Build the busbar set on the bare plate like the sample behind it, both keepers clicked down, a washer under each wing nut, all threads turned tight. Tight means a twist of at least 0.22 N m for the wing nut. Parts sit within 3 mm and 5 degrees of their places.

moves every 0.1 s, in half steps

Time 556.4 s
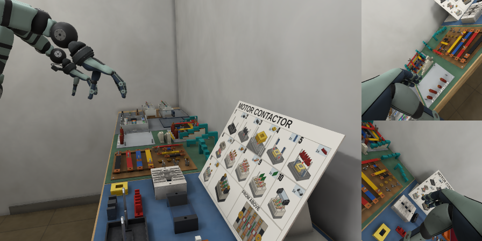C514 R445521437500600500598500518081t513490603i518589604m503590605r489590602e373458382 L386532540499600500402499482081t513510603i518411604m503411605r489410602e346453483

R497498496 L499498497
hold
Li501500500r500509501
L496498498m501500500r500536496
R498500499 Li502500500m502500500r502554473
Lr502546457
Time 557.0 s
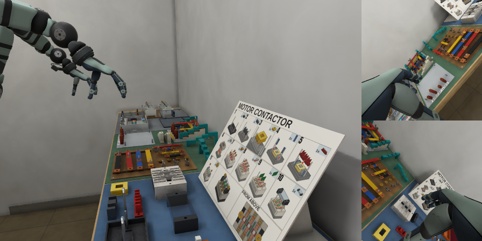C514 R445521437500600500598500518081t513490603i518589604m503590605r489590602e373458382 L386532540499600500402499482081t513510603i519411604m504411605r489443598e346453483

Lr503524461
hold
Lr500501493
R497498496 Li500501501r500499495
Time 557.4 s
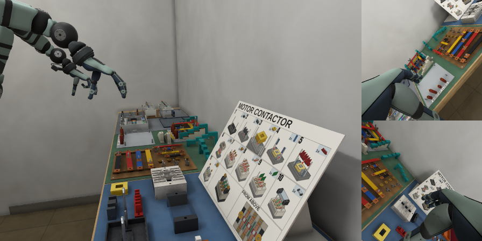C514 R445522437500600500598500518081t513490603i518589604m503590605r489590602e373458382 L386532540499600500402499482081t513511603i520411604m505411605r492467559e346453483

R491498482500498500500 L504508500t500497501i500506501m500504500
R480498464500496500500 L514522504t500493501i500510501m500507500
R467498438500492500500 L523544507t500490501i500511500m500510500
R455498417500490500500 L531568508501498498500t500489500m500511500
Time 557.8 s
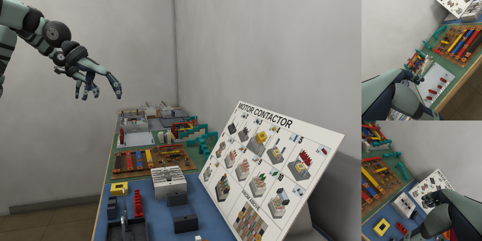C514 R441521430500600500598500521081t513490603i518589604m503590605r489590602e371456374 L389537541499600500402499482073t513504605i520422606m505417605r492466556e350455486

R448500404502488501500 L535584510t500489500i500506499m500511500
R445500401502488501500e463504387 L537590511500498500500t500489500i500507500m500512500
R445500401500488500500e472524381 L534590512500498500500t500489500i500510500m500512500
R445500401499488502500e480546373 L531590510501498498500t500488500i500511500m500512500
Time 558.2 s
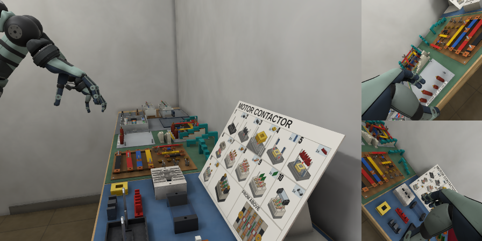C514 R430521410501600501596499529081t513490603i518589604m503590605r489590602e363457350 L396556543499600500402499481049t513492605i520430605m505431605r492466556e360464495

R445498401499488502500e483566372 L524582509501498498500t500489500i500511500m500507500
R445498401499488502500e481580381 L517570506501498498500t501485498i500507499m500507498r500500499
R445498401498488499500e481590391 L510554502t500502500i500501500m500501500
R445498401498486499500e475598404 L505540503t500502500i500501500m500503500
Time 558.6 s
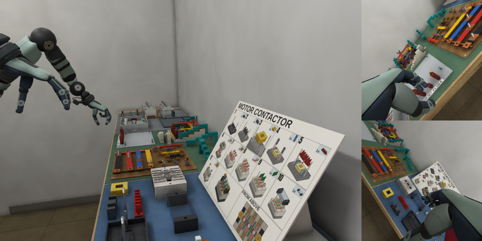C514 R419521389501600501593499538081t513490603i518589604m503590605r489590602e358474324 L401572545500600500402500480026t513478604i520440605m505440604r492466555e368474502

R447498402499488502500e474600419 L502524501500498500500t499502501i500500501m500500501
R446498404499488502500e471596435 L498510499t502478494i499511498m500509497r500500499
R458500425499490502500e473568459 Lt500499500i500501500m500501500r500500501
R478500463 L497500501t500502500
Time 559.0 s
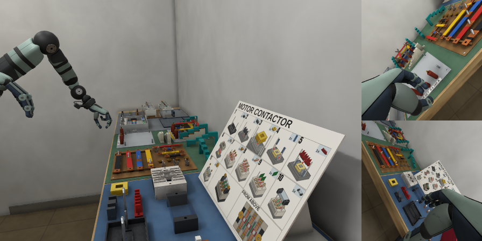C514 R409522370501600501589499546081t513490603i518589604m503590605r489590602e352493309 L401575545500600500402500479013t514471602i519445604m505445604r492466555e369476503

R493498492
hold
hold
hold
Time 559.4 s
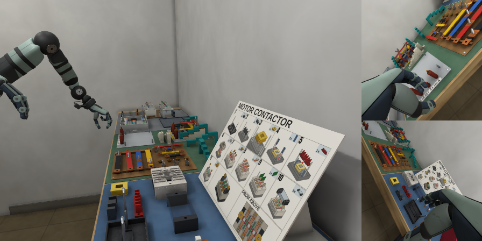C514 R409522369500600500589500546081t513490603i518589604m503590605r489590602e351494309 L401575545500600500402500479027t513480604i520441605m505441605r492466556e369476503

hold
hold
hold
L497498501
R496498503
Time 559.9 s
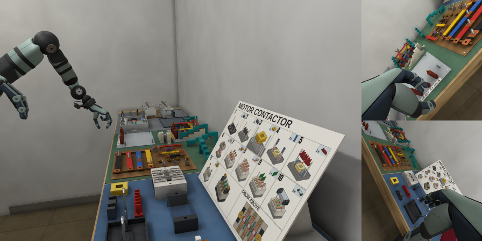C514 R408522368500600500589500546081t513490603i518589604m503590605r489590602e351494309 L401575545500600500402500479027t513480604i520441605m505441605r492466556e369476503

L496498500
hold
hold
hold
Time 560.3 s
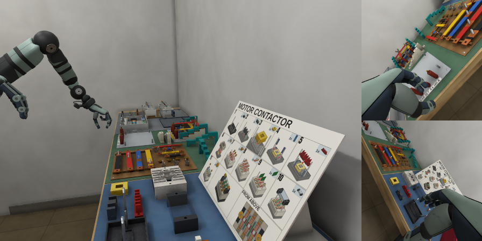C514 R408522369500600500589500546081t513490603i518589604m503590605r489590602e351494309 L401575545500600500402500479027t513480604i520441605m505441605r492466556e369476503

B505500500
B514500500
B523500500
R508502502 B532500500
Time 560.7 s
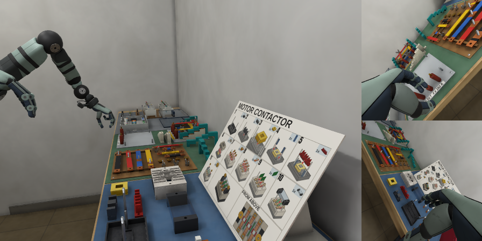C514 R414521370500600500589499546081t513490603i518589604m503590605r489590602e356494310 L407575546500600500402500479027t513480604i520441605m505441605r492466556e374476504

B539500501
B546499501
B550499500
B553500500
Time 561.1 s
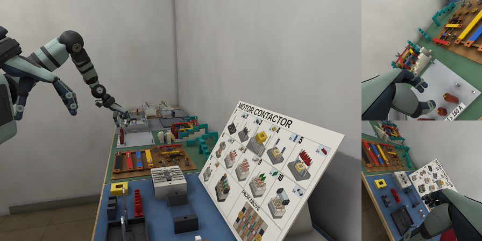C514 R435522373500600500589500546081t513490603i518589604m503590605r489590602e375494313 L427575550500600500402500479027t513480604i520441605m505441605r492466556e393476507

B555500501
B556500501
B554499500
B552499500
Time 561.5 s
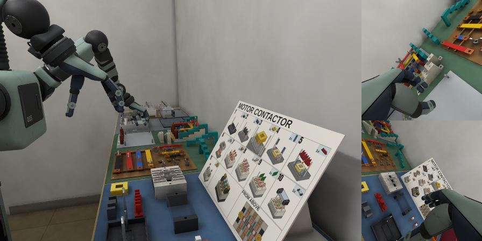C514 R459522377500600500589500546081t513490603i518589604m503590605r489590602e398494317 L451575554499600500402500479027t513480604i520441605m505441605r492466556e416476511

B549500501
B542500501
B534500500
B527500500
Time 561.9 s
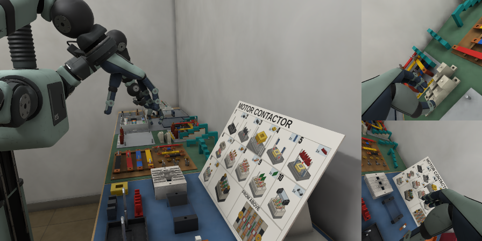C514 R476522381500600500589500546081t513490603i518589604m503590605r489590602e417494320 L468575557499600500402499479027t513480604i520441605m505441605r492466556e434475514

B519500500
B509500500
hold
hold
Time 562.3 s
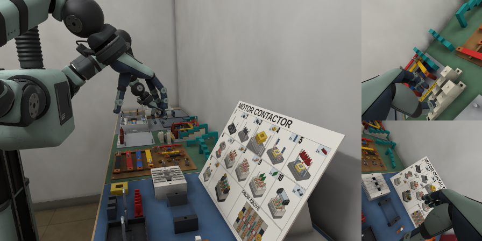C514 R479521381500600500589500546081t513490603i518589604m503590605r489590602e422494321 L471575558500600500402500479027t513480604i520441605m505441605r492466556e439475515

hold
hold
hold
L502500501
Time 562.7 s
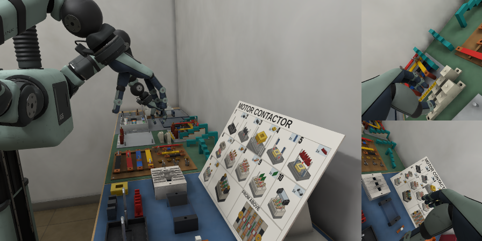C514 R479522381500600500589500546081t513490603i518589604m503590605r489590602e422494321 L471575558500600500402500479027t513480604i520441605m505441605r492466556e439476515

hold
hold
hold
L498502499
